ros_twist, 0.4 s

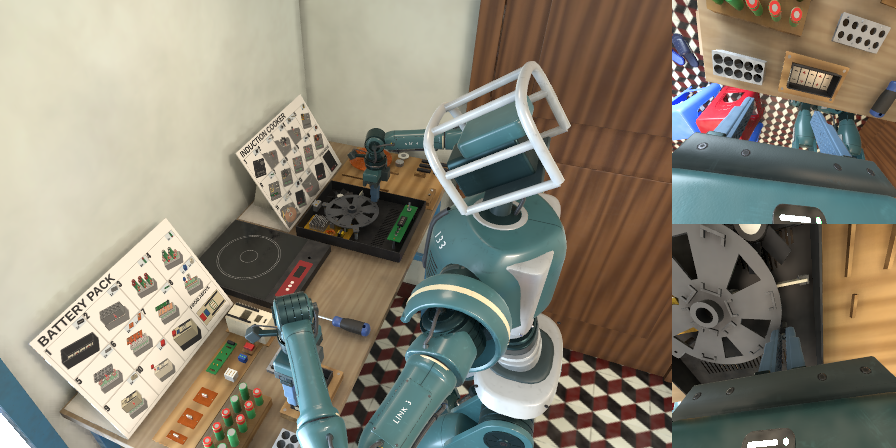R 451 -456 857, 0 0 -100, 5 -100 0, 8. L 312 312 970, 0 -1 -100, 1 -100 1, 80. Base. Camera -23 805 1856, 34 -69 -64, -91 -41 -4

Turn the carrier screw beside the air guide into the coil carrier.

right_twist: {linear: {x: 0.000, y: 0.000, z: 0.000}, angular: {x: 0.00, y: 0.00, z: -2.08}}
right_gripper: {position: 0.000}
left_twist: {linear: {x: 0.000, y: 0.000, z: 0.000}, angular: {x: 0.00, y: 0.00, z: 0.00}}
left_gripper: {position: 0.080}
cmd_vel: {linear: {x: 0.000, y: 0.000}, angular: {z: 0.000}}
